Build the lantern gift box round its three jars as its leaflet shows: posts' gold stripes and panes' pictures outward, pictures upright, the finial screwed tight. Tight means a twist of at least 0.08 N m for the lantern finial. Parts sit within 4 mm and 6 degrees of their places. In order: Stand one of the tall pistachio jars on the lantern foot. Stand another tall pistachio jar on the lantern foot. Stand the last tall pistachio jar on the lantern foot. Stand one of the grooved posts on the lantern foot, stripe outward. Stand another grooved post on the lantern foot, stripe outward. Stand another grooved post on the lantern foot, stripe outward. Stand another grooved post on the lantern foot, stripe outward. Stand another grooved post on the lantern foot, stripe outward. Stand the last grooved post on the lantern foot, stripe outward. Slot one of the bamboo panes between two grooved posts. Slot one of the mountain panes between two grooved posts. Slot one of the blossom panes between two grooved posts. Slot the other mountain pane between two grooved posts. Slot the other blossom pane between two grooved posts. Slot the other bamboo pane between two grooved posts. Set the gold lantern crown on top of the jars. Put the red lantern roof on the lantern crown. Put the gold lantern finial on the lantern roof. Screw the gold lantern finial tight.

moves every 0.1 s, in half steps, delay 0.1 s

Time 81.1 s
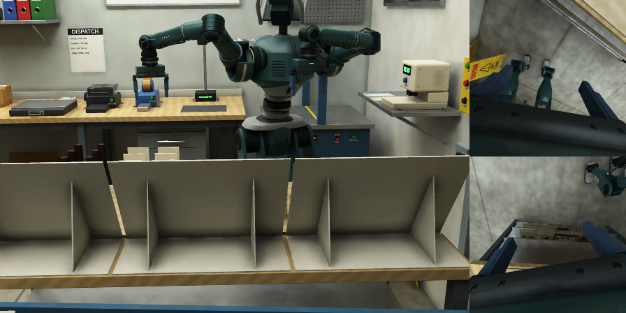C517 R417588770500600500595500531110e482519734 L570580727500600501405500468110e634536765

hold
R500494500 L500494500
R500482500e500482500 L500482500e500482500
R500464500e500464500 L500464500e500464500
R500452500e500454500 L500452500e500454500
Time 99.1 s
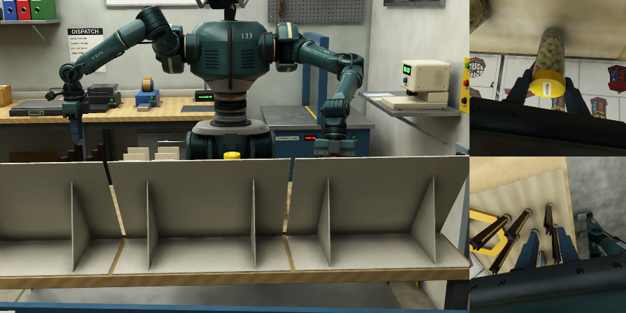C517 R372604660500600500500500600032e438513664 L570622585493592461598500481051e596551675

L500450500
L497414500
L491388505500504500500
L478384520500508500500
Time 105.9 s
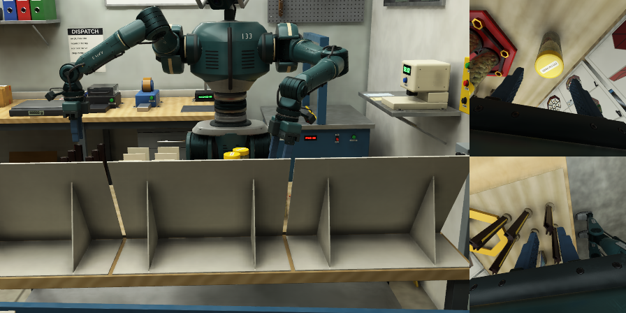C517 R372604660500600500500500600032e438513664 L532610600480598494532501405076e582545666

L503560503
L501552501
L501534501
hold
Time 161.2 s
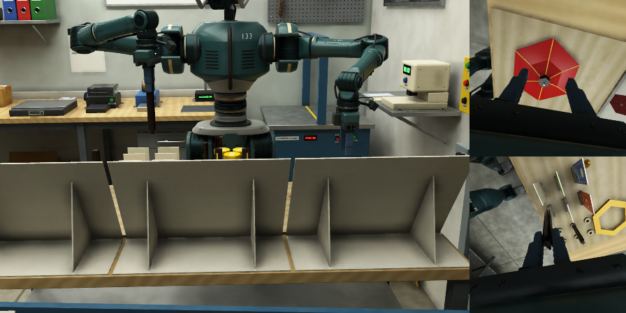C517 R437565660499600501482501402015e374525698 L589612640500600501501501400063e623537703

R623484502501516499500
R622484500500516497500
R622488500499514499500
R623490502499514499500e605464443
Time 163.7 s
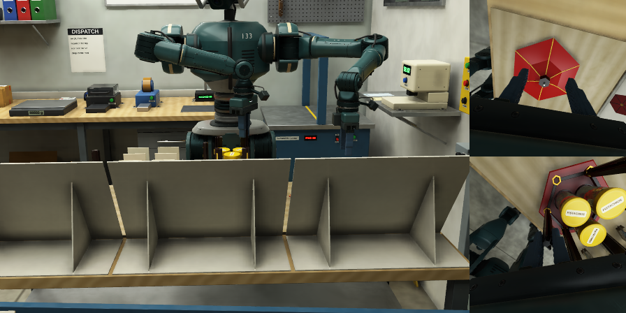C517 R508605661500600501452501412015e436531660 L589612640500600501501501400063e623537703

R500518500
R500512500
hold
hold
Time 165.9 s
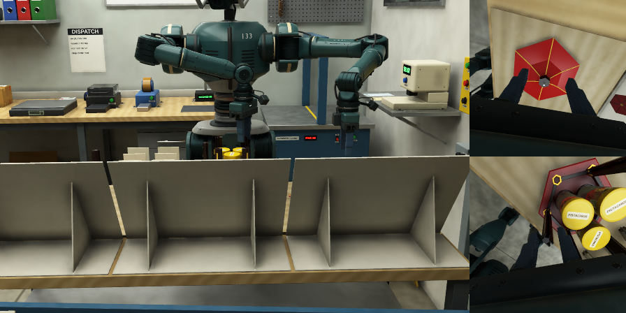C517 R508603661500600500452500413032e435529660 L589612640500600501501501400063e623537703

R458448492501494501500
R423464486500490500500
R393480481500486500500
R378494478500484500500e384494535
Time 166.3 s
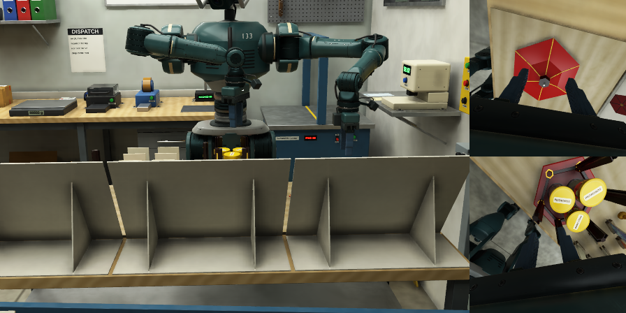C517 R496593659500600500456500410032e419525663 L589612640500600501501501400063e623537703

R374506480500484500500e384502545
R374514480501484501500e391508553
R375516478501484501500
R374516477500484500500
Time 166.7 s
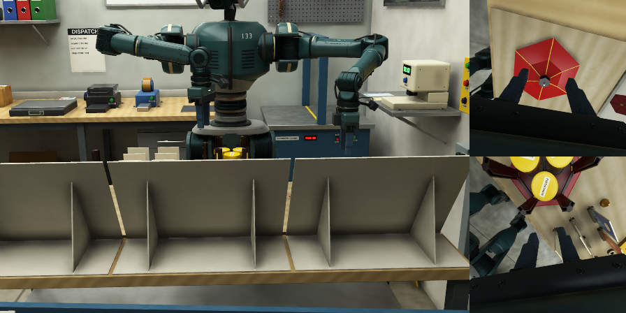C517 R469595654500600501468501405032e395527675 L589612640500600501501501400063e623537703

R372518478500482500500
R374518480500482503500
R374518480500484503500
R375518478499484501500e444510575
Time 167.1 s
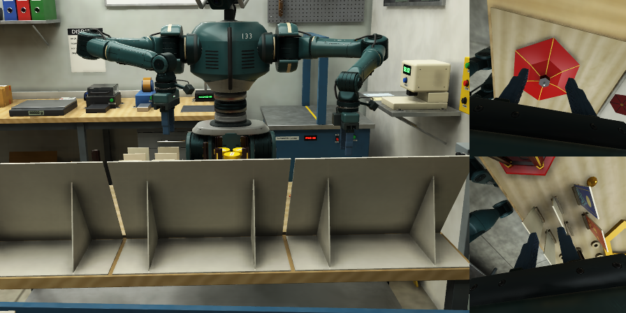C517 R441598650500600501480501402032e377531692 L589612640500600501501501400063e623537703

R374518480500484500500
R372516478500484500500
R372518478501482501500
R377516477500482503500
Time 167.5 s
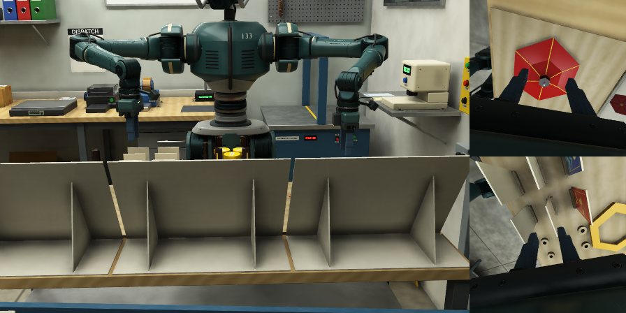C517 R414602646501600501492502400032e369534706 L589612640500600501501501400063e623537703

R391514480499486501500
R414512486499488501500
R445508490
R478502496
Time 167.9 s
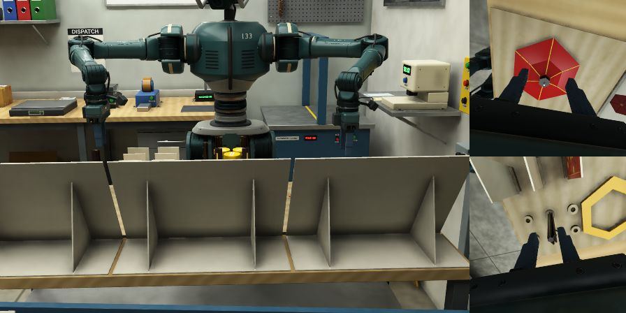C517 R394605643500600501501501400032e367536711 L589612640500600501501501400063e623537703

hold
hold
hold
R501500499500498500500
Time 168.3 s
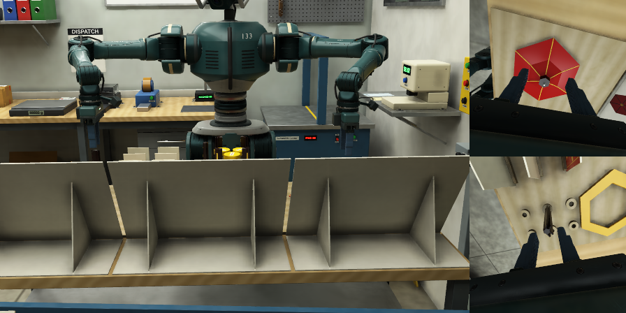C517 R391605642500600501502501400032e367536711 L589612640500600501501501400063e623537703

R501504499
R501518499
R501536499
R500542500e506502492
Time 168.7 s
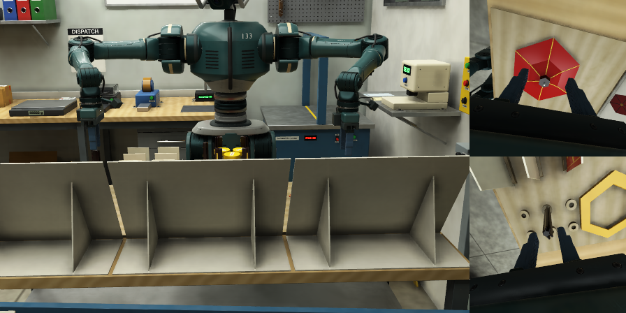C517 R391608642500600501503501400032e367536711 L589612640500600501501501400063e623537703

R500538500
R500522500
hold
hold
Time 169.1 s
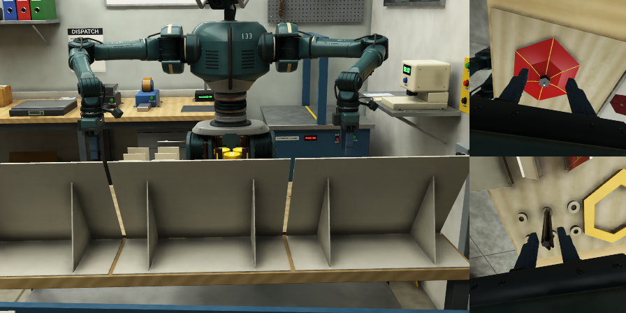C517 R391615642500600501503501400032e368537709 L589612640500600501501501400063e623537703

hold
R500500500500500500468
hold
hold
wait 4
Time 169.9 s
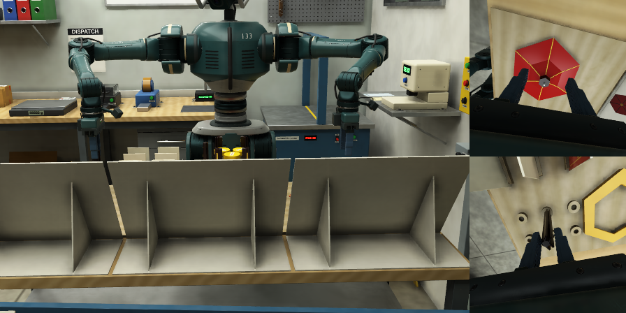C517 R391615642500600501503501400016e368537709 L589612640500600501501501400063e623537703

hold
R500494500
R501466499
R501432499
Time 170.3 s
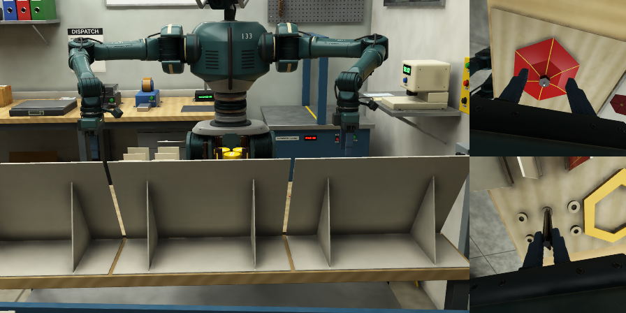C517 R391614642500600501503501400015e368537709 L589612640500600501501501400063e623537703

R501400499
R503382500
R516380499501506499500
R535390500503512500500e508470485
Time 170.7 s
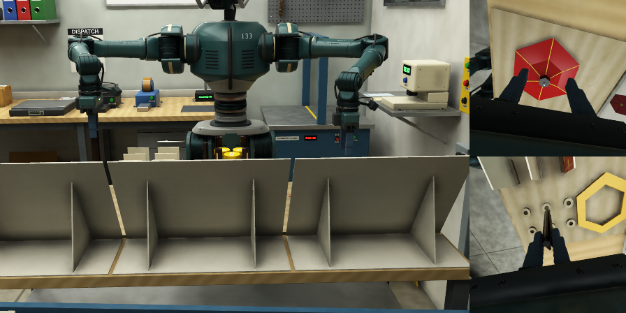C517 R392591642500600501502501400015e367533712 L589612640500600501501501400063e623537703

R567406499501522501500e516462470
R592422500500532500500
R610440503500540500500
R620456502500542500500
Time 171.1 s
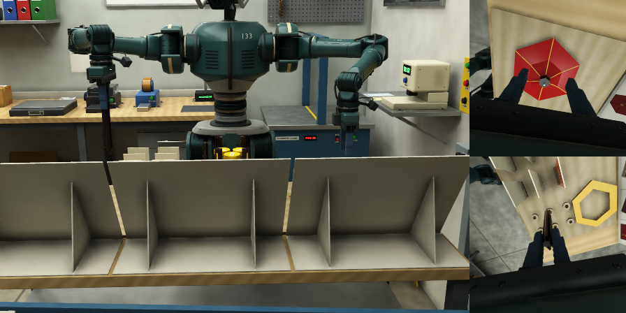C517 R404574642500600501487501401015e369527707 L589612640500600501501501400063e623537703

R626472502501544499500
R629480502500546497500e550466436
R629484502499546499500e558460436
R629484502499546499500e567460437
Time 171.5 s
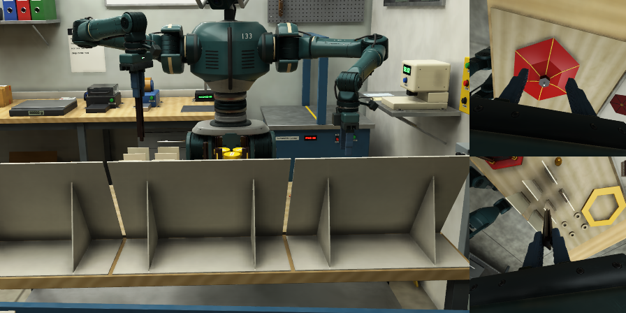C517 R431566642500600501456501410015e378520693 L589612640500600501501501400063e623537703

R629486502499546499500e575466437
R629486502500546500500e584466440
R629484502500546500500e593464445
R629484502500546497500e600466453
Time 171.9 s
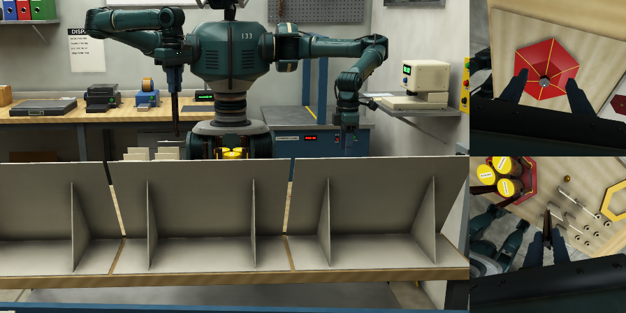C517 R463563642499600501425500433015e400510677 L589612640500600501501501400063e623537703

R627486503499546499500
R627488503500546500500
R626496502500546500500
R623506502499544499500
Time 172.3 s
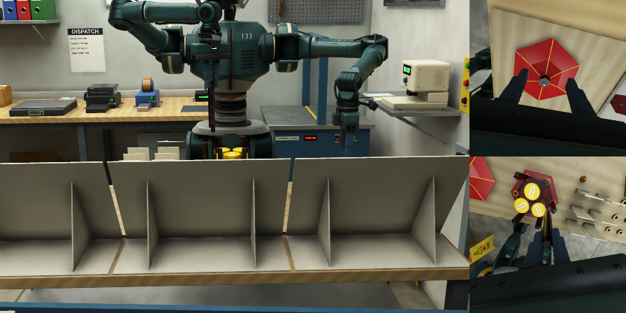C517 R487560642499600501409499458015e418505670 L589612640500600501501501400063e623537703

R615524501499542499500
R602540502500538500500
R579562501500528500500
R554580500499520499500
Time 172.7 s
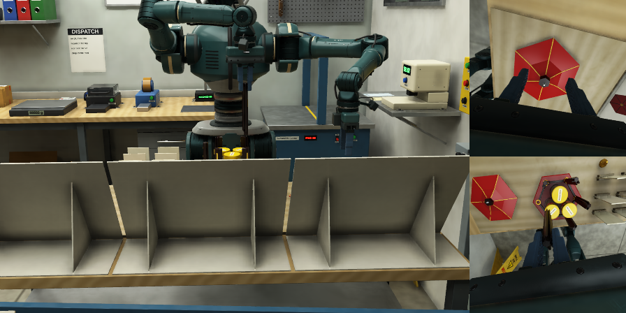C517 R512564643499600501401499488015e441505666 L589612640500600501501501400063e623537703

R526592498499510499500
R507600499
R500602500e508542488
R499598501500500500500
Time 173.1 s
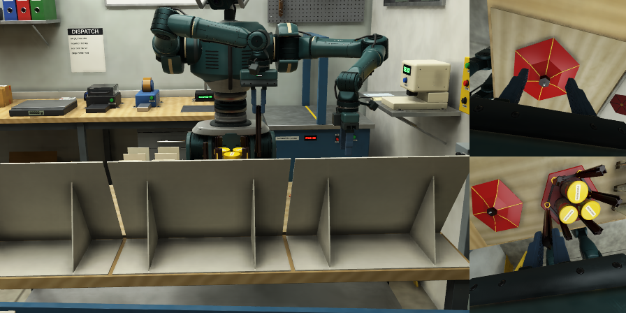C517 R519584643499600500400499497015e449514664 L589612640500600501501501400063e623537703

R499584501
R499568501
R500538500
hold
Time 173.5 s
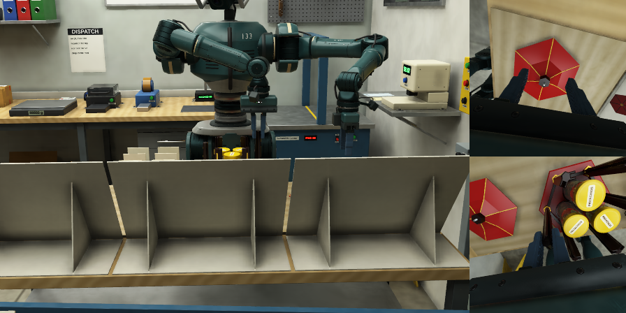C517 R519603643499600501400499497015e451524661 L589612640500600501501501400063e623537703

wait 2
R499500499
hold
R499500499
hold
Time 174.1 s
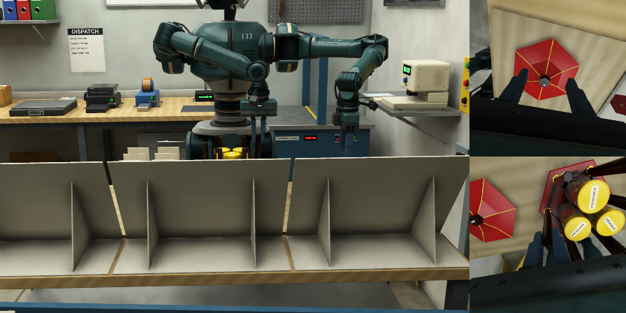C517 R519604643499600500400499497015e451524661 L589612640500600501501501400063e623537703

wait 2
R500506500500502500500
R499512501
R499516501
R500516500
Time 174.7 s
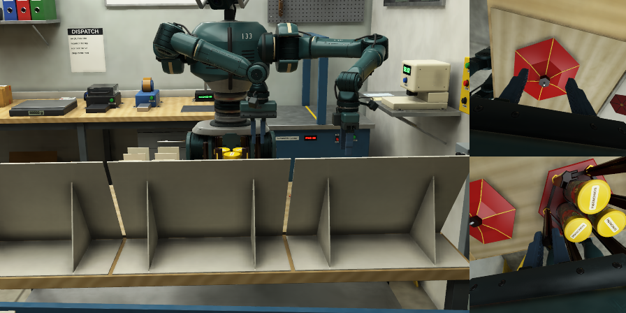C517 R519606643499600500400499498015e451525661 L589612640500600501501501400063e623537703

R500512500
hold
hold
hold
hold
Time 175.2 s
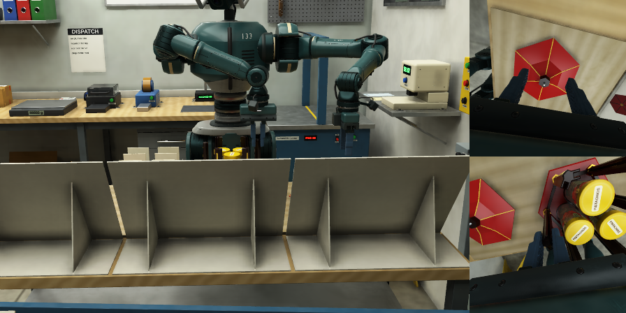C517 R519607643499600501400499498015e451526661 L589612640500600501501501400063e623537703

hold
R501500501
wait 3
R500504500
R500510500
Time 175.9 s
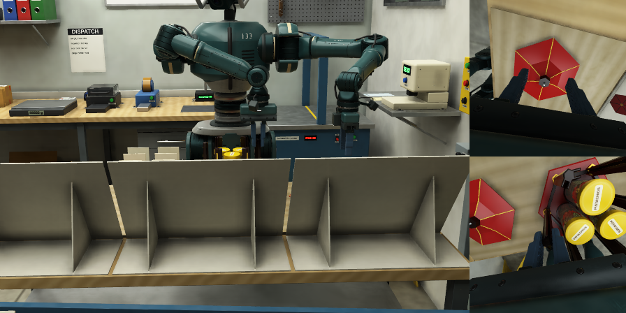C517 R519607643499600500400499498015e452526661 L589612640500600501501501400063e623537703

R500514500
R500512500
R500508500
hold
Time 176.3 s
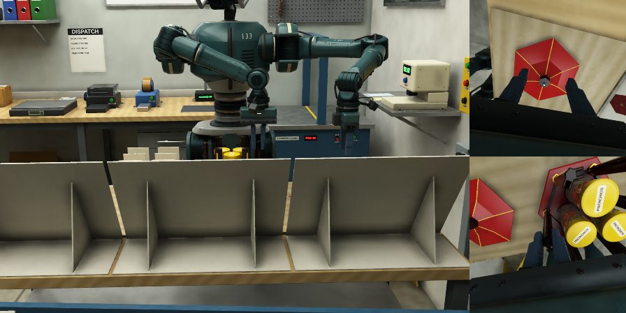C517 R519610643499600500400499498015e452527661 L589612640500600501501501400063e623537703

hold
R500504500501500499515
R499504501500500497513
hold
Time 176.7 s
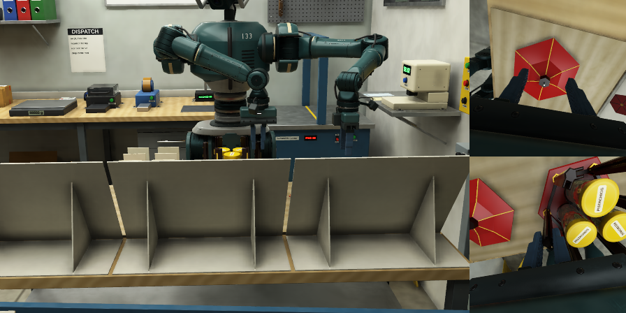C517 R519610643500600501400500498026e452527661 L589612640500600501501501400063e623537703

R500500500
R501482499
R501452499
R493434501500504503500
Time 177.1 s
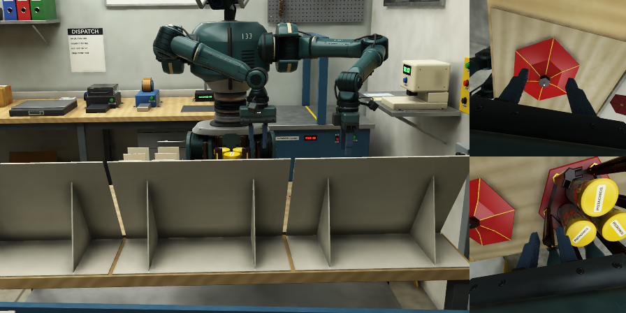C517 R519606643500600500400500498028e451525661 L589612640500600501501501400063e623537703

R483436505500508503500
R459448508500520500500
R426464513501534499500
R396480516501548501500
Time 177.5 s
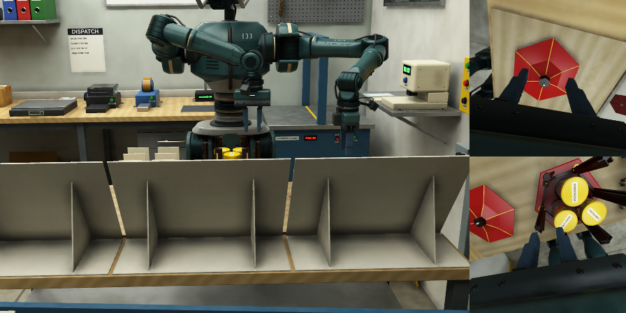C517 R510594645500600500401500513028e441516662 L589612640500600501501501400063e623537703

R380494520501554501500e394462520
R373506523500558500500
R373514523500558500500
R373518523501558501500
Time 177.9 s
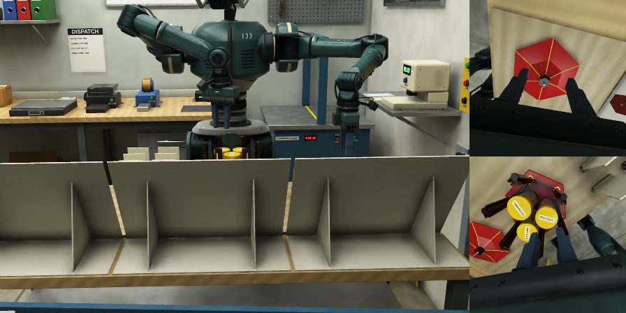C517 R483595650500600500415500553028e417510668 L589612640500600501501501400063e623537703

R373518521501558501500
R374518522501558501500
R374518522501558501500e386530565
R374520522501558501500e384556575
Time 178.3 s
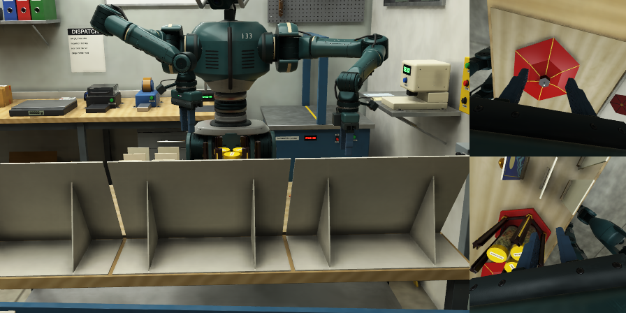C517 R457598655500600500445500584028e393512681 L589612640500600501501501400063e623537703

R374522522501556501500e388574588
R381526521501554501500e406568593
R386530520501552501500e424562595
R403534518500544503500e446550584
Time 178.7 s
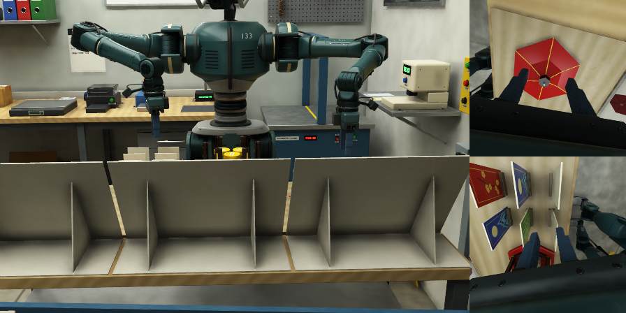C517 R431604660501600501483499599028e372527701 L589612640500600501501501400063e623537703

R430536512500532503500e467536559
R462530505501518501500e484524530
R483516502
hold
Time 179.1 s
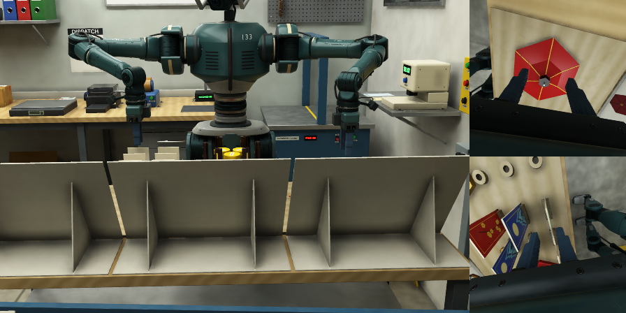C517 R421609662500600501499499600028e368532709 L589612640500600501501501400063e623538703

hold
hold
R499516499499498501500
R497534497
R499540499
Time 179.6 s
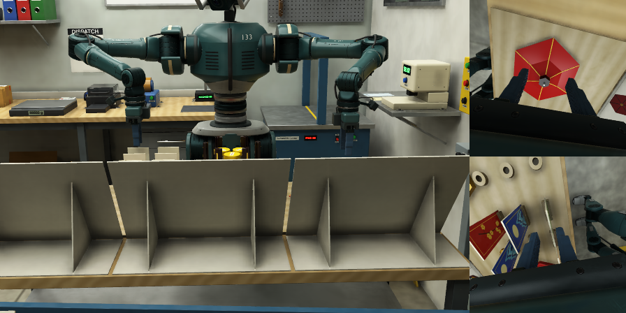C517 R421612662499600501498499600028e368533709 L589612640500600501501501400063e623538703

R500534500
R500522500
hold
hold
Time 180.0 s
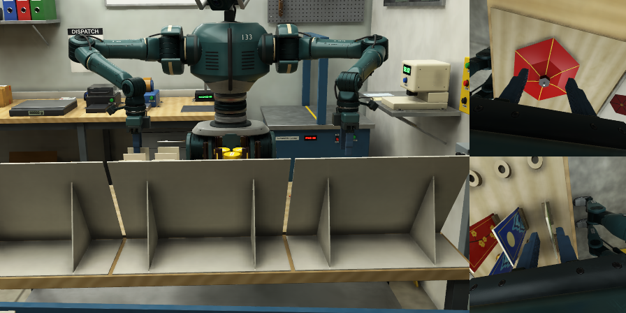C517 R421618662499600501498499600028e369534707 L589612640500600501501501400063e623538703

hold
R500500500500498500472
hold
R500500500500500500500
hold
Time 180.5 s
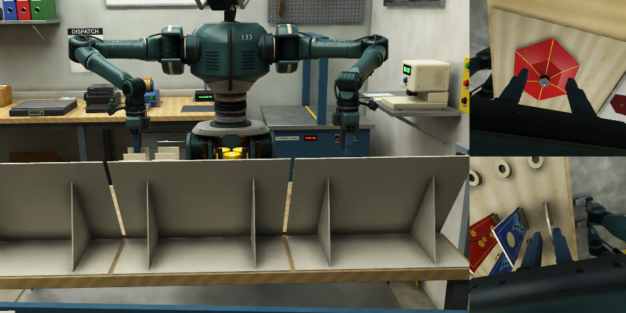C517 R421618662499600501497499600015e369534707 L589612640500600501501501400063e623538703

hold
hold
R500482500
R500452500
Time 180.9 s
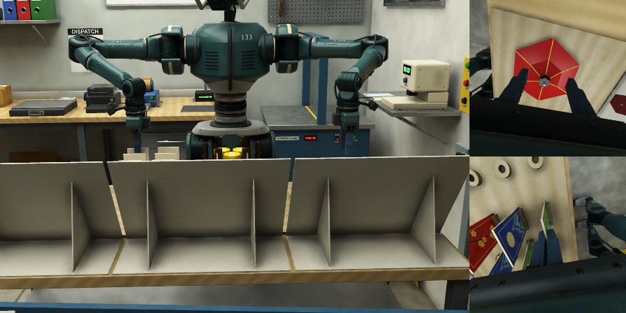C517 R421618662499600501497499600002e369534707 L589612640500600501501501400063e623538703

R501420499
R501394499
R503382497500498500500
R509378495501492501500
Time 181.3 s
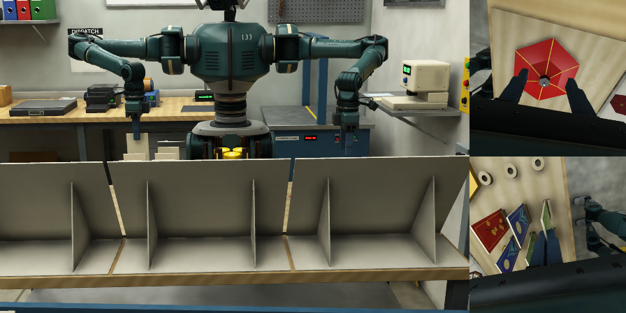C517 R421599662499600500497500600002e367531712 L589612640500600501501501400063e623538703

R522388491501480501500
R538404485500464500500
R555426474500446500500e532450446
R572454467501432501500
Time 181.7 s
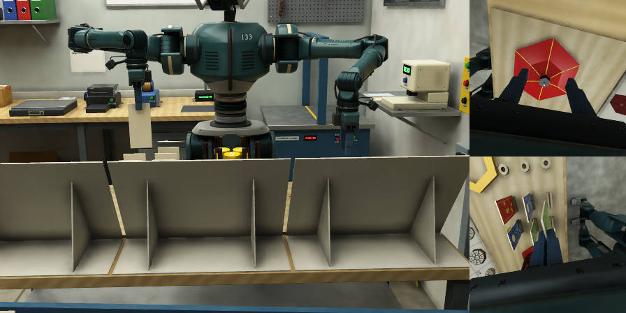C517 R427576659499600500477500597002e371522705 L589612640500600501501501400063e623537703

R588470460500418500500
R597480458500408500500
R600482455499404499500
R601484454500402497500e579476426
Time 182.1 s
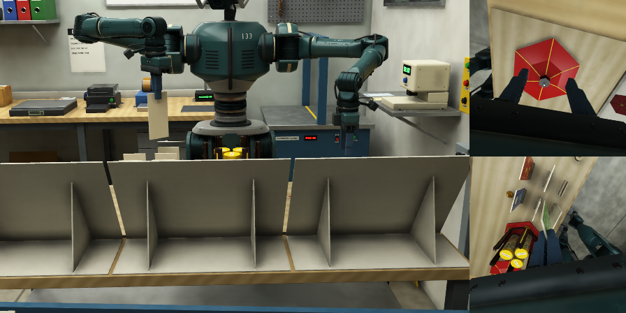C517 R445570650498600500424498565002e385515687 L589612640500600501501501400063e623537703

R600486455500404497500
R601488457499402499500
R598492457499404499500
R596498457500408500500
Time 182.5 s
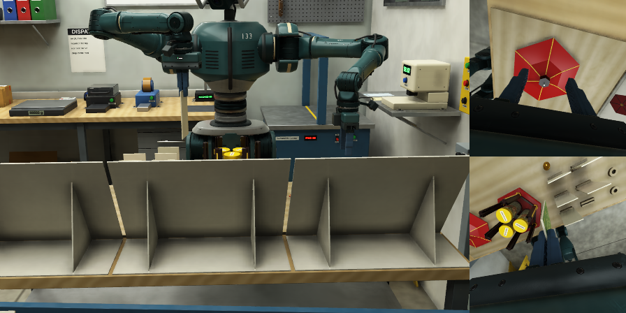C517 R467567640499600501400499498002e404513673 L589612640500600501501501400063e623537703

R578506464499424499500
R554518476499446499500
R526518487497470500500
R507510493
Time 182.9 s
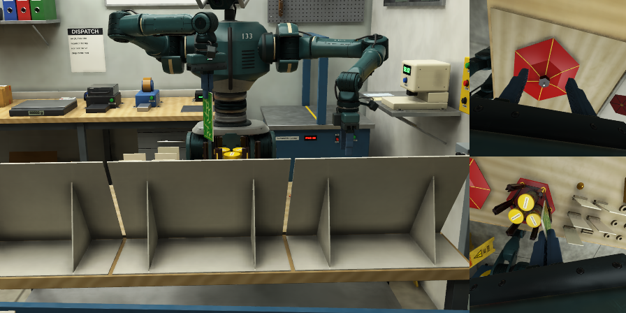C517 R482568634500600501412500453002e415516667 L589612640500600501501501400063e623537703

R501502499500498500500
hold
hold
R499504501
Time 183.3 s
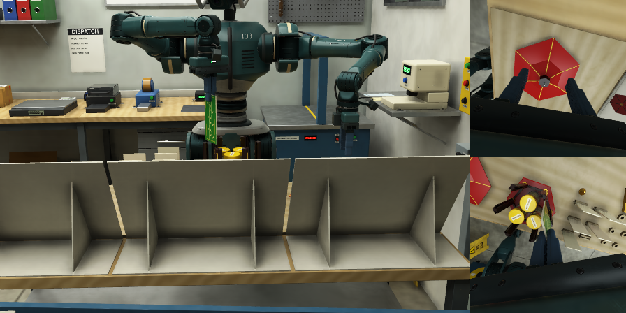C517 R483569633499600500415500448002e416516666 L589612640500600501501501400063e623537703

R497510503
R499518501
R500520500
hold
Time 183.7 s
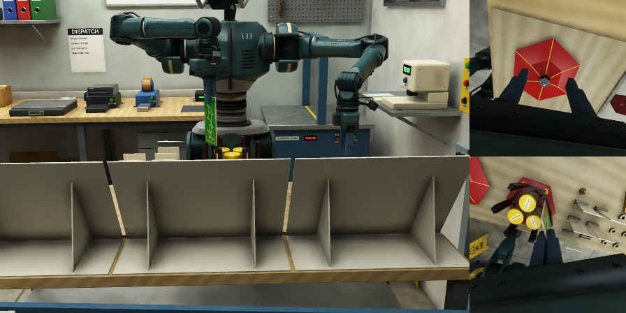C517 R482572634499600500414500448002e415518666 L589612640500600501501501400063e623537703

R500504500
hold
hold
R500530500
R500560500
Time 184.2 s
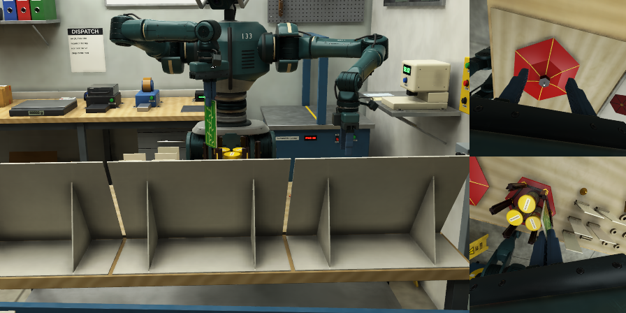C517 R482574634499600500414500448002e415519666 L589612640500600501501501400063e623537703

R499580501
R499586501e497534494
R500588500e502536493
R501584499e505536493
